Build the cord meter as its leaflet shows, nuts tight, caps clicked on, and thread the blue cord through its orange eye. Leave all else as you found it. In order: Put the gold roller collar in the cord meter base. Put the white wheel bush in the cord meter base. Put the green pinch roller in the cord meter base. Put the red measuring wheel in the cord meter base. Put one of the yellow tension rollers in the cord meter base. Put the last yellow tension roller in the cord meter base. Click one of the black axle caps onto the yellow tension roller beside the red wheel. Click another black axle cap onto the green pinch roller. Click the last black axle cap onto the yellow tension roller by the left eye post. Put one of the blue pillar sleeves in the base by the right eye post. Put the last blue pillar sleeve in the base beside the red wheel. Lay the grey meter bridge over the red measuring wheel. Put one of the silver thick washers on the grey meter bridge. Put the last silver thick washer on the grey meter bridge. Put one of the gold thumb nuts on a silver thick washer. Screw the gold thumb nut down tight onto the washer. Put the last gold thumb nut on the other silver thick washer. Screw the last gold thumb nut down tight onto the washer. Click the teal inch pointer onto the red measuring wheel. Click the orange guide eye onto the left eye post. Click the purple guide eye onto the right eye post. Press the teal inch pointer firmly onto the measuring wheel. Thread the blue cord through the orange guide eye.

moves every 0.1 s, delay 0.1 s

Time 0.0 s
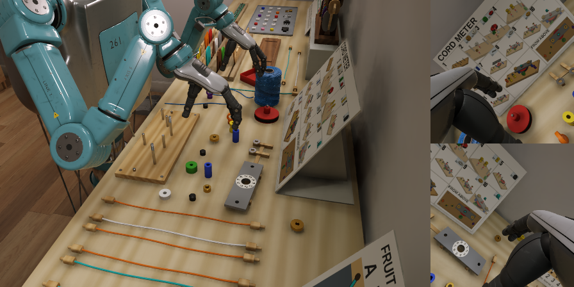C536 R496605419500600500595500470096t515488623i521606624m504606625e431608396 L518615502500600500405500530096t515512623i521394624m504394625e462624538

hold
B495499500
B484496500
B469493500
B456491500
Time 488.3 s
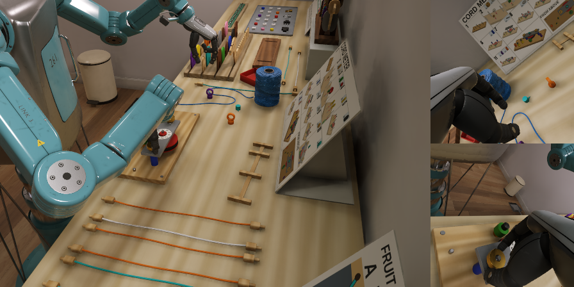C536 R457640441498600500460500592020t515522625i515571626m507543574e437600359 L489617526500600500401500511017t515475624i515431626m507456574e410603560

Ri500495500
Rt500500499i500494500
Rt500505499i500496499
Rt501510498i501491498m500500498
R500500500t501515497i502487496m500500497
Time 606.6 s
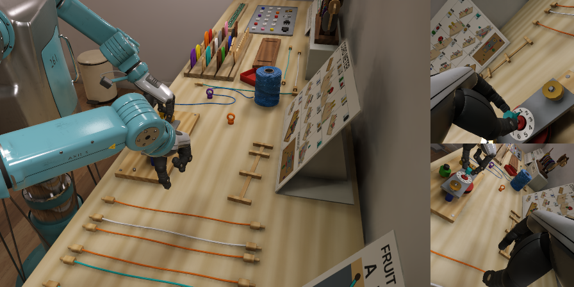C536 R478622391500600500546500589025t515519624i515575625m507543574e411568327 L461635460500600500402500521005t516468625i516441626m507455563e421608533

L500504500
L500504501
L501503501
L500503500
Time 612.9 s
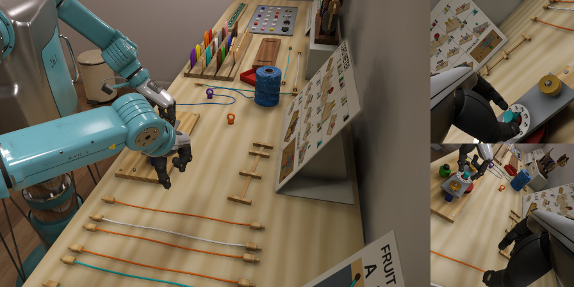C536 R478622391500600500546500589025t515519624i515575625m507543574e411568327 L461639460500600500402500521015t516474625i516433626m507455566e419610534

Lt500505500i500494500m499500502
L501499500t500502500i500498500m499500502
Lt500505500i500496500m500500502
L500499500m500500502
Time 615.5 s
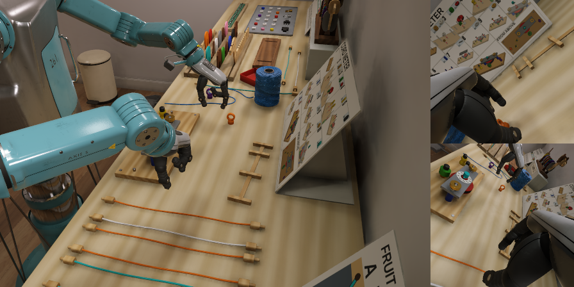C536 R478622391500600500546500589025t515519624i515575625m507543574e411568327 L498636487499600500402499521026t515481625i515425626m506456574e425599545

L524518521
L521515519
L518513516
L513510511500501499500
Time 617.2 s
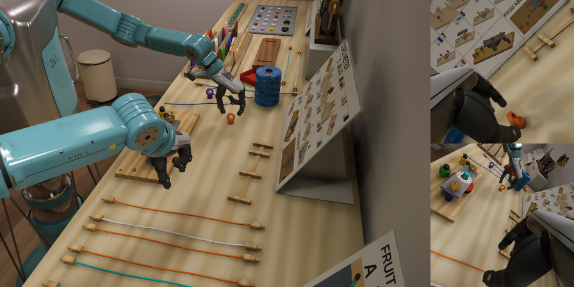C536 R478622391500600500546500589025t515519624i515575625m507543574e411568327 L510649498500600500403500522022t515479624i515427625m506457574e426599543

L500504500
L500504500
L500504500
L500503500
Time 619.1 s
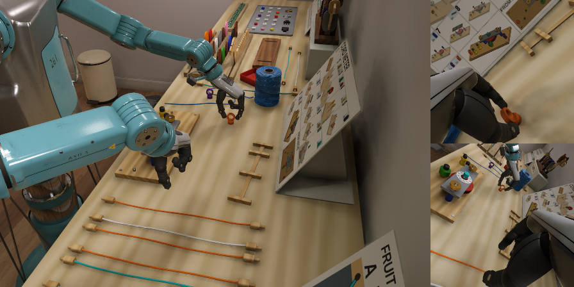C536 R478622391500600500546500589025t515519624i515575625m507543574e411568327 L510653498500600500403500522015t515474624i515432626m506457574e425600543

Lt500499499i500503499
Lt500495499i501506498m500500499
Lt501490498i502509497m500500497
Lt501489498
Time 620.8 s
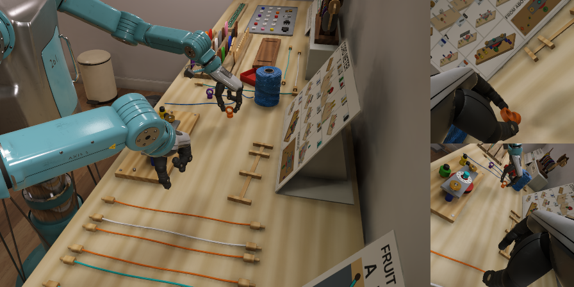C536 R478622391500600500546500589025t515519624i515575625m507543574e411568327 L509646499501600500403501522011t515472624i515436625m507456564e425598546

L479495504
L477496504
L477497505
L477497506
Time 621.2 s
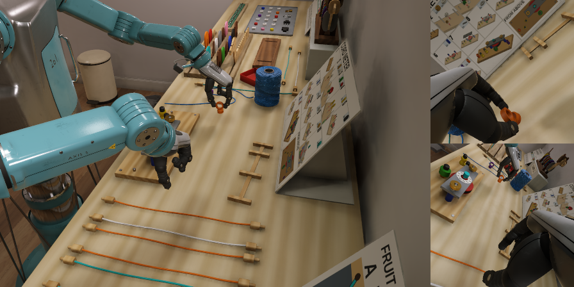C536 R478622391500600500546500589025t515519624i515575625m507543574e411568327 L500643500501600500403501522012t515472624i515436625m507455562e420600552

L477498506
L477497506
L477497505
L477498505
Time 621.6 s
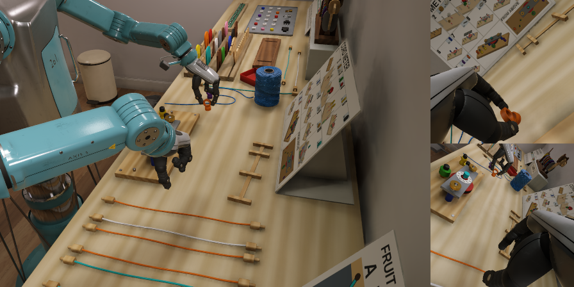C536 R478622391500600500546500589025t515519624i515575625m507543574e411568327 L490642503501600500402501522012t515472624i515436625m507455562e413601559

L477500505
L477501505e486498514
L476502505
L476503505
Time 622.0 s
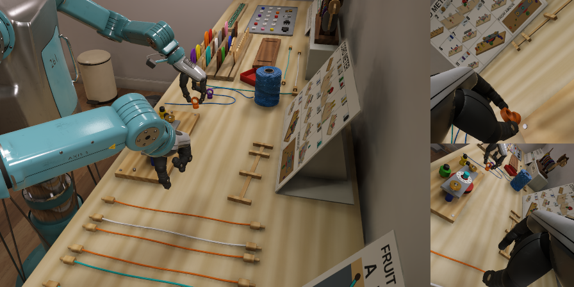C536 R478622391500600500546500589025t515519624i515575625m507543574e411568327 L480641505501600500402501522012t515472624i515436625m507455562e407601564

L477503505
L478502505
L478503505
L479503504
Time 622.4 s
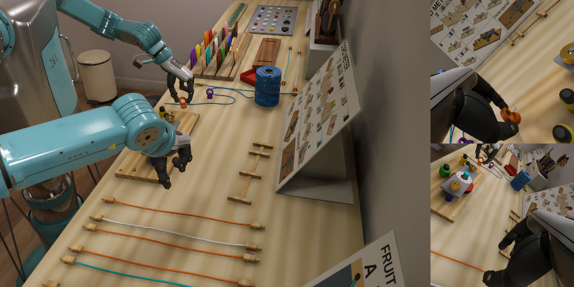C536 R478622391500600500546500589025t515519624i515575625m507543574e411568327 L470642507501600500402501522012t515472624i515436625m507455562e400601569

L483503503
L488502502
L492501501
L496501501
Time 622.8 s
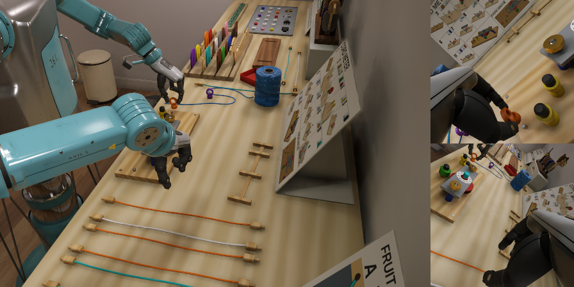C536 R478622391500600500546500589025t515519624i515575625m507543574e411568327 L463644508501600500403501522012t515472624i515436625m507455562e395601572

hold
hold
L500501500500500501500
L500501500500500502500
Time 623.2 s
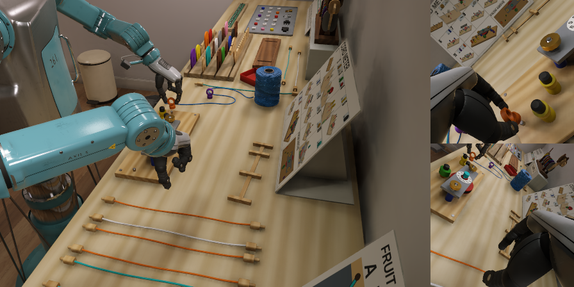C536 R478622391500600500546500589025t515519624i515575625m507543574e411568327 L461644508500600500402500522012t515472624i515436625m507455562e394601572

L500502499501500504500
L500503499501500505500
L500504500501500505500
L500503500501500504500
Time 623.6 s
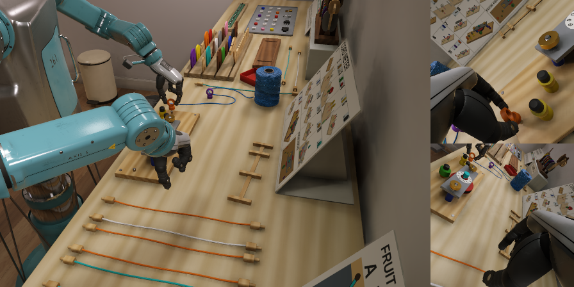C536 R478622391500600500546500589025t515519624i515575625m507543574e411568327 L461645508494600501403494522012t515472624i515436625m507455562e396601571

L500503500501500503500
L500502500501500502500
hold
hold
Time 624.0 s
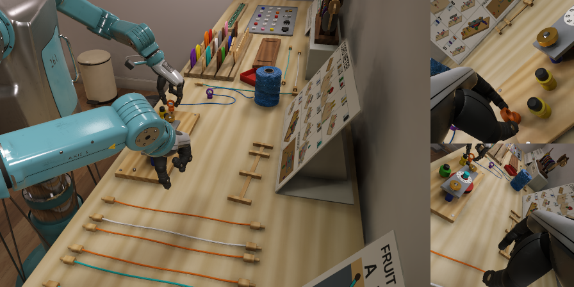C536 R478622391500600500546500589025t515519624i515575625m507543574e411568327 L461646508490600502403490522012t515472624i515436625m507455562e397601570

Li502511497
L500501500t501489498i502512497
Lt501489497
L500501500
L500501500
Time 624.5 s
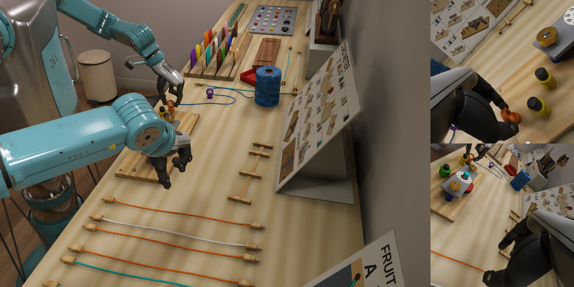C536 R478622391500600500546500589025t515519624i515575625m507543574e411568327 L461646508490600502403490522012t515472624i515437625m507455562e397601570

hold
L500501499
L500502499
hold
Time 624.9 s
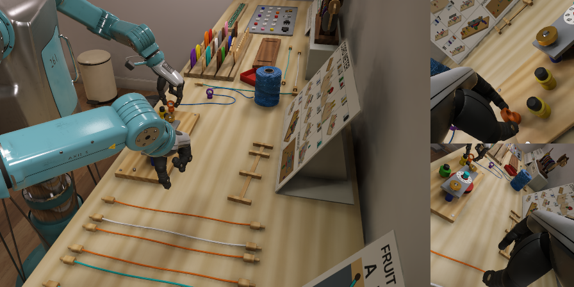C536 R478622391500600500546500589025t515519624i515575625m507543574e411568327 L461647508490600502403490522012t515472624i515436625m507455562e397602570

L500501500
L500501501
hold
L500501500
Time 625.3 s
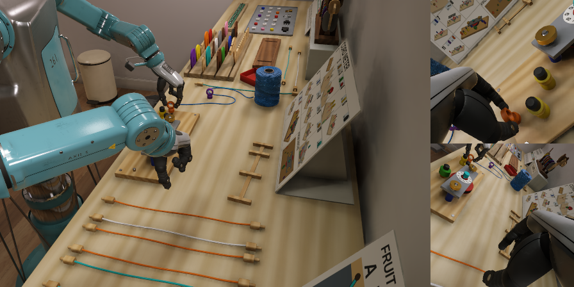C536 R478622391500600500546500589025t515519624i515575625m507543574e411568327 L461647508490600502403490522012t515472624i515436625m507455562e397602570

L500502500
hold
hold
L500501500
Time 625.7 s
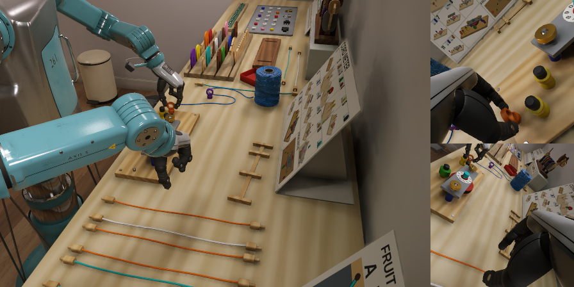C536 R478622391500600500546500589025t515519624i515575625m507543574e411568327 L461648508490600502403490522012t515472624i515436625m507455562e397602570

hold
L500501500
L500501500
L500501500
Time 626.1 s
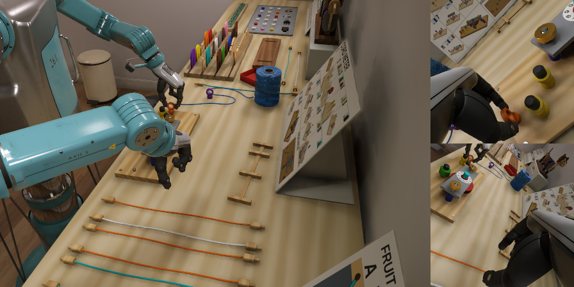C536 R478622391500600500546500589025t515519624i515575625m507543574e411568327 L461648508490600502403490522012t515472624i515436625m507455562e397602570

L500501500
L500502500
hold
L500501499
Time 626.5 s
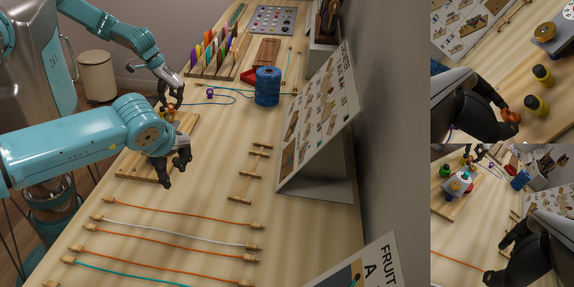C536 R478622391500600500546500589025t515519624i515575625m507543574e411568327 L461649508490600502403490522012t515472624i515437625m507455562e397602570

L500502499
hold
L500502500
L499502500
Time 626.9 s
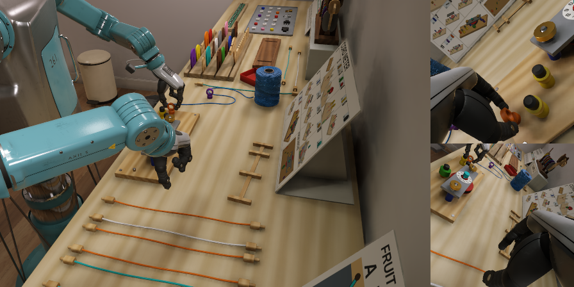C536 R478622391500600500546500589025t515519624i515575625m507543574e411568327 L461649508490600502403490522012t515472624i515437625m507455562e397602570

L499502500
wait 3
L500501500
L500500500
L500499500
hold
L500499500
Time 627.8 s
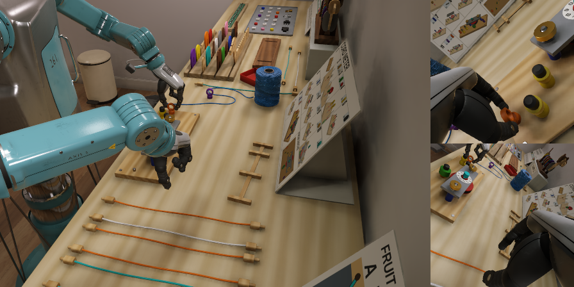C536 R478622391500600500546500589025t515519624i515575625m507543574e411568327 L461649508490599502403490522011t515472624i515436626m507455562e397602570

L499498500
hold
L500498500
L500497500
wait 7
L499500500t501495499i501506498
L499501500t499500500i500501500
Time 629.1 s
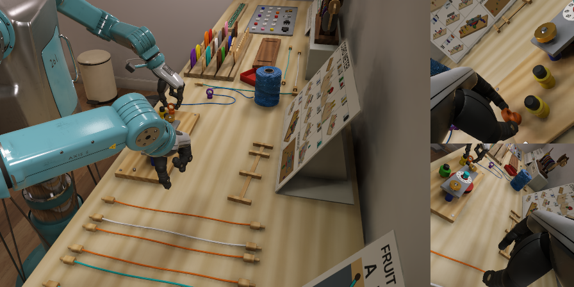C536 R478622391500600500546500589025t515519624i515575625m507543574e411568327 L461648508490600502403490522011t515472624i515436626m507455562e397602570

Lt500501500i500499500
Lt500502500i500499500
Lt500502500i500498500
Lt500503500i500498500
Lt500508500i500491499m500501504
Lt500507500m500501506
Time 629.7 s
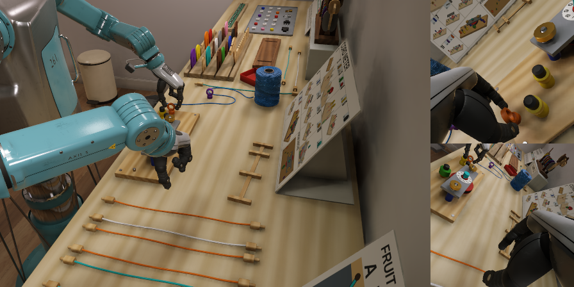C536 R478622391500600500546500589025t515519624i515575625m507543574e411568327 L461649508490600502403490522016t515475624i515432626m507455562e397602570

Lt500504500i500495499m500500506
Li500499500m500500506
Lm499500506
hold
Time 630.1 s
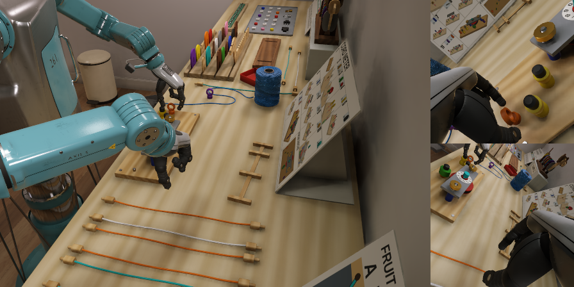C536 R478622391500600500546500589025t515519624i515575625m507543574e411568327 L461649508490600502403490522025t515481624i515425625m507456569e397602570

L500499500
Lm500500501
L500499500
L500499500
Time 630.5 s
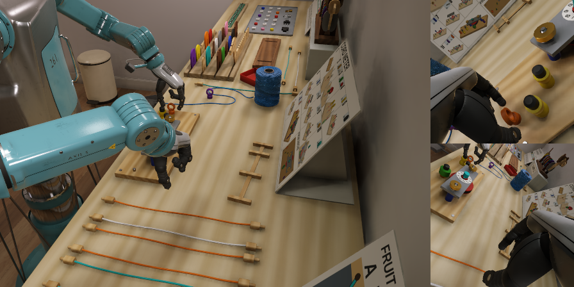C536 R478622391500600500546500589025t515519624i515575625m507543574e411568327 L461648508490600502403490522025t515481624i515425625m506457574e397602570

hold
hold
L500495500
L501489500
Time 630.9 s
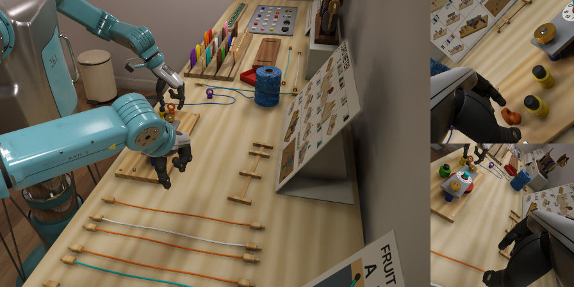C536 R478622391500600500546500589025t515519624i515575625m507543574e411568327 L461648508490600502403490522025t515481624i515425625m506457574e397602570

L502483501
L503480503
L508484509501499500500
L514491515503499500500
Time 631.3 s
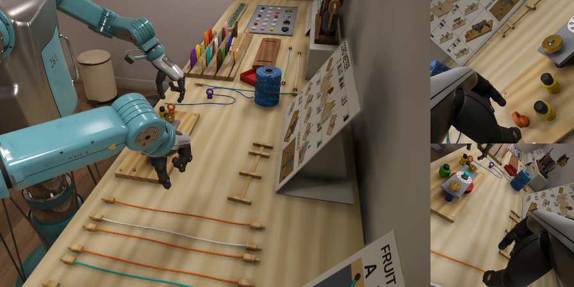C536 R478622391500600500546500589025t515519624i515575625m507543574e411568327 L462642508491600502403490522025t515481624i515425625m506457574e398600571

L518497520504499500500
L521499522504499499500e506490504
L521500522504499499500
L521500522504498499500
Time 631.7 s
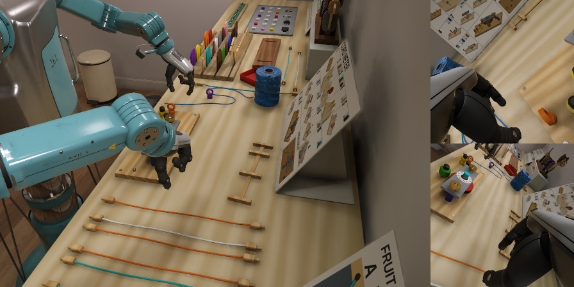C536 R478622391500600500546500589025t515519624i515575625m507543574e411568327 L470639518491599508403490520025t515481624i515425625m506457574e401597572

L521500523504498498500
L521500523505499498500
L522503522505499499500
L522506520504499499500
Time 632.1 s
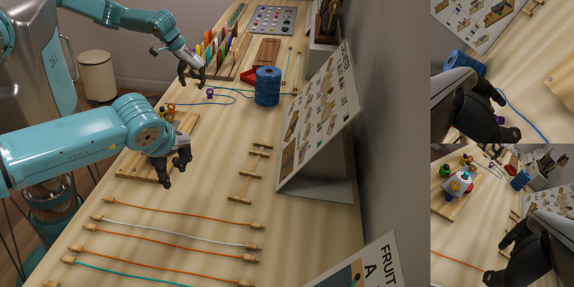C536 R478622391500600500546500589025t515519624i515575625m507543574e411568327 L479639528492599514402490517025t515481624i515425625m506457574e403594573

L521509520503499499500
L521509519503499499500
L518509517503499499500
L515508514
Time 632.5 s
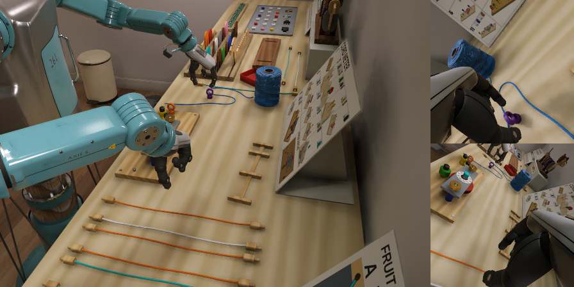C536 R478622391500600500546500589025t515519624i515575625m507543574e411568327 L488643536493598519402490515025t515481624i515425625m506457574e406594571

L512505510502499499500
L508503507
L504502503
hold
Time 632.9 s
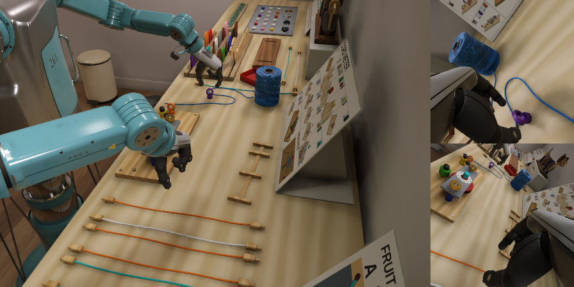C536 R478622391500600500546500589025t515519624i515575625m507543574e411568327 L492645541493598521401490514025t515481624i515425625m506457574e408594570

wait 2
L500501500t501499500i500501500
L500503500t501495500i501505500m500500499
L500505500t500499500i500501500m500500501
L500506500t500495499i500505499m500500499
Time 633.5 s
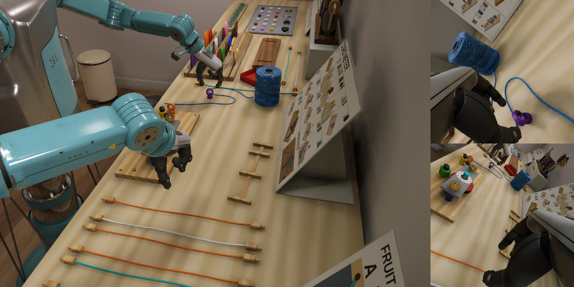C536 R478622391500600500546500589025t515519624i515575625m507543574e411568327 L492646541493598521401490514023t515480624i516426625m506457574e408594570

L500506500t500501500i499499500m500500501
L500506500
L500506500
L500506500
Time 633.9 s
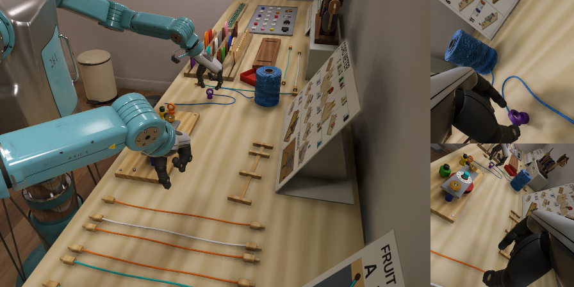C536 R478622391500600500546500589025t515519624i515575625m507543574e411568327 L492648541493598521401490514020t515477624i515428625m506457574e408595569

L500506500
L499505500
L499503500
L500503500
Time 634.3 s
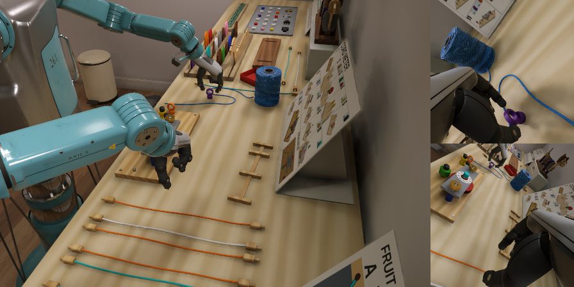C536 R478622391500600500546500589025t515519624i515575625m507543574e411568327 L492651540493598521401490514022t515479624i515427625m506457574e408596568

L500503500
L500503500
L500502500
hold
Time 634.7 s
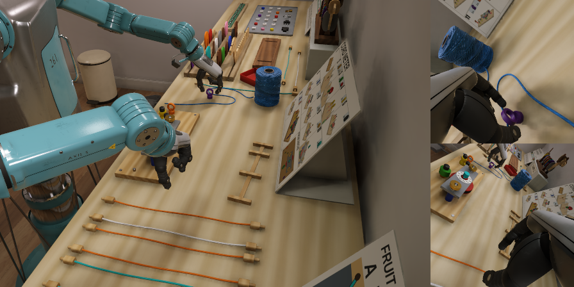C536 R478622391500600500546500589025t515519624i515575625m507543574e411568327 L492652540493598521401490514022t515479624i515427625m506457574e408596568

L500501500
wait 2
Lt500498500i500503500
Lt500496500i500505500
hold
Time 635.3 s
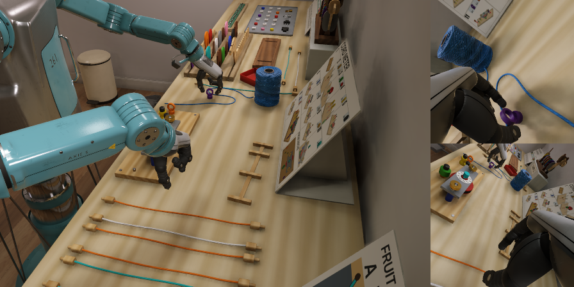C536 R478622391500600500546500589025t515519624i515575625m507543574e411568327 L492652540493598521401490514021t515478624i515428625m506457574e408596568

Lt500497500i500505500
Lt500497500i500505500
Lt500497500i500505500
Lt500497500i500505500
